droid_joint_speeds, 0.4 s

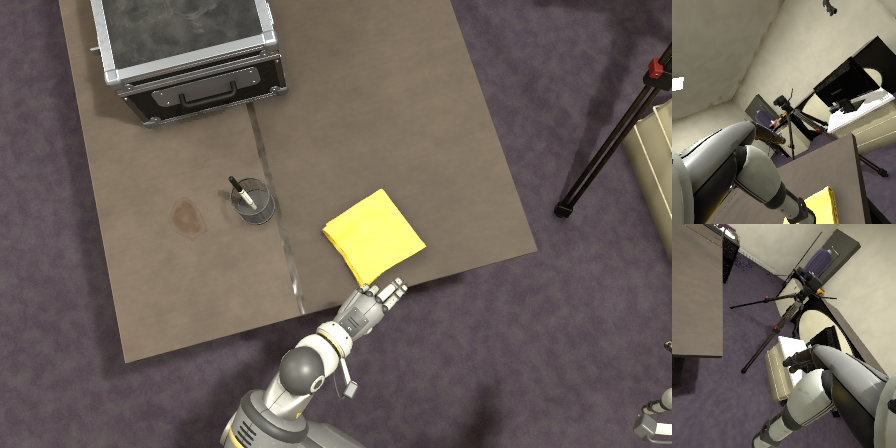R joints 79 67 -57 111 -123 71 -138, 629 -306 373, 0 0 -100, 100 0 0, 81, tips 13 -9 104, 20 88 105, 5 88 105, -8 34 55, -18 33 50. L joints 1 -6 -6 121 -164 36 156, 546 82 197, 54 -16 -83, -79 23 -56, 81, tips 12 9 104, 20 -86 105, 5 -88 106, -8 -34 56, -18 -33 51. Torso joints 202. Camera 451 115 1181, 17 11 -98, 50 -87 -1

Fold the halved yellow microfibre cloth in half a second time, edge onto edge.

done
